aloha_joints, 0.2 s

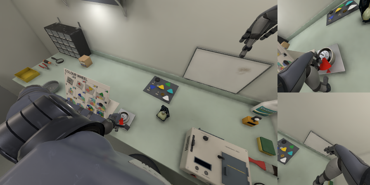R joints 101 22 -69 83 -115 96 -125, 619 -76 570, 0 0 -100, 100 0 0, 96, tips 15 -12 123, 21 106 124, 4 106 125, -13 107 122, -28 104 102. L joints 2 68 -72 127 -13 -73 115, 252 302 56, -6 -4 -100, -88 -47 7, 30, tips 16 -16 107, 16 -78 107, 6 -43 74, -10 -40 66, -21 -39 60. Torso joints 859. Head 34 53. Camera 112 42 763, 50 34 -80, 55 -83 0
[0.034, 1.190, -1.260, 2.225, -0.228, -1.267, 2.003, 0.31, 0.016, -0.016, 0.107, 0.016, -0.078, 0.107, 0.006, -0.043, 0.074, -0.010, -0.040, 0.066, -0.021, -0.039, 0.060, 1.765, 0.388, -1.207, 1.441, -2.009, 1.683, -2.190, 1.00, 0.015, -0.012, 0.123, 0.021, 0.106, 0.124, 0.004, 0.106, 0.125, -0.013, 0.107, 0.122, -0.028, 0.104, 0.102, 0.859, 0.588, 0.919]

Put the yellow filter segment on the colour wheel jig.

[0.035, 1.203, -1.255, 2.247, -0.220, -1.276, 1.999, 0.32, 0.016, -0.016, 0.107, 0.015, -0.078, 0.107, 0.006, -0.044, 0.074, -0.010, -0.040, 0.066, -0.021, -0.039, 0.059, 1.765, 0.388, -1.207, 1.441, -2.009, 1.683, -2.190, 1.00, 0.015, -0.012, 0.123, 0.021, 0.106, 0.124, 0.004, 0.106, 0.125, -0.013, 0.107, 0.122, -0.028, 0.104, 0.102, 0.859, 0.588, 0.919]
